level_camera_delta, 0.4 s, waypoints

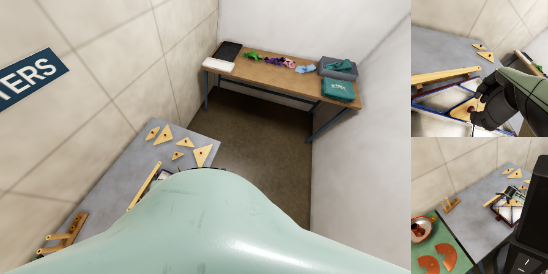R -272 879 163, 0 100 -1, -13 1 99, 30, tips 19 32 148, 31 81 150, 8 81 149, -13 49 79. Base. Camera 1808, 0 84 54, 100 0 0

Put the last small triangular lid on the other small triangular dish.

R460491647501521500499t500500500i500500500m500500500r500500500 B500500500
